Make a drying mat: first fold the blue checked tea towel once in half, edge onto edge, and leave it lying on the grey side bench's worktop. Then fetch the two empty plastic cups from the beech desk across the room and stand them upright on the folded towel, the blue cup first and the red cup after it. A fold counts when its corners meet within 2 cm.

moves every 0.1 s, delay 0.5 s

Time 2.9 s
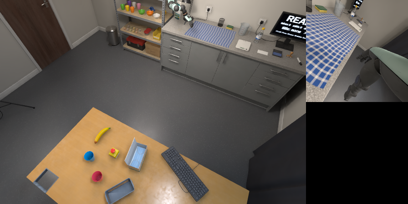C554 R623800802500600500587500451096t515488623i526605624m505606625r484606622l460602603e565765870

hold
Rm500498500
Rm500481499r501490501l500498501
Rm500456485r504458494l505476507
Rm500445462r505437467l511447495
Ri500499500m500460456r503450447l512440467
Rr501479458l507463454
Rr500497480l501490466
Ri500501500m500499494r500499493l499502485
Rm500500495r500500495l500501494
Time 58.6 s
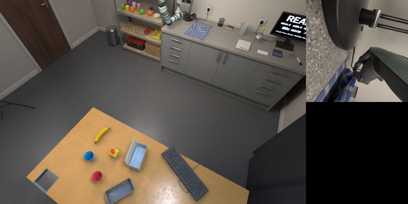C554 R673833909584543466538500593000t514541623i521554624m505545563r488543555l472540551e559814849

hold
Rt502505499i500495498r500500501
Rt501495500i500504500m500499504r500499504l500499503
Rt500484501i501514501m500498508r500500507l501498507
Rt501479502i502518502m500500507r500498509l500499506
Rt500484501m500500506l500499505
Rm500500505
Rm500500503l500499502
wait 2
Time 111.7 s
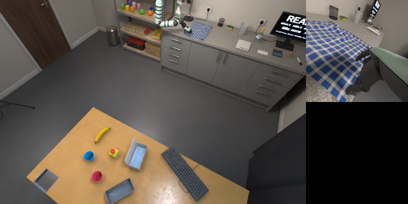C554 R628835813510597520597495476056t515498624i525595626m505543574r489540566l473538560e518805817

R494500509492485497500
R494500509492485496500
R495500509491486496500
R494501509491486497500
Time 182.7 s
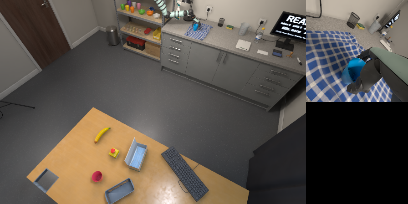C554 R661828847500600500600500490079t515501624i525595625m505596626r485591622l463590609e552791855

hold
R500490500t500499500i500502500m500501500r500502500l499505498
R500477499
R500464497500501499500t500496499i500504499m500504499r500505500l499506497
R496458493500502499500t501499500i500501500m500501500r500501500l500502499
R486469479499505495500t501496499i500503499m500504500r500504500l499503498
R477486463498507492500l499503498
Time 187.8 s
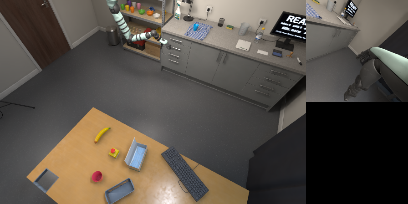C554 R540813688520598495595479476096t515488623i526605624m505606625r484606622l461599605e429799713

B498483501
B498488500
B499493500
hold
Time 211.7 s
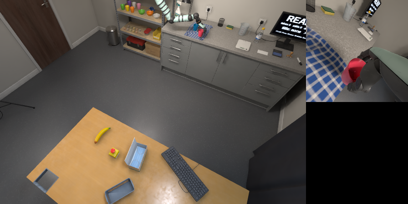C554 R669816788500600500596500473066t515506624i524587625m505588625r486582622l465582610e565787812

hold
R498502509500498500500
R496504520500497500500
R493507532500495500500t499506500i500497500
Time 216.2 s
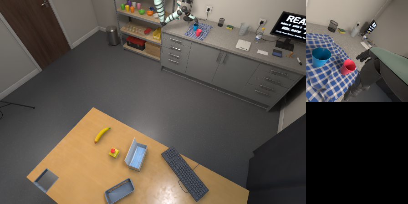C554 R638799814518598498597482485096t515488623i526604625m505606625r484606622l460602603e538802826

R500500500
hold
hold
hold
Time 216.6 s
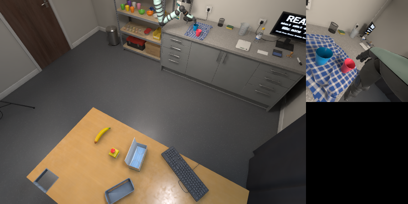C554 R633797815520598497597480485096t515488623i526604625m505606625r484606622l460602603e532804827

hold
hold
hold
hold
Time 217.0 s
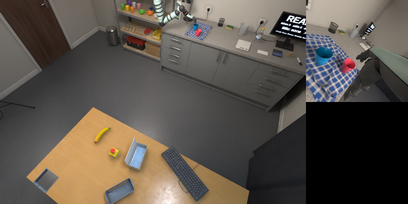C554 R633797815520598497597480485096t515488623i526604625m505606625r484606622l460602603e532804827

hold
hold
hold
hold
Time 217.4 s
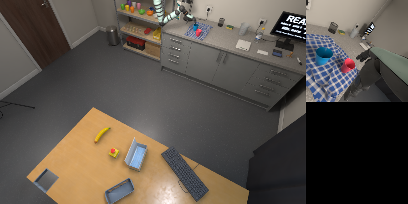C554 R633797815520598497597480485096t515488623i526604625m505606625r484606622l460602603e532804827

done
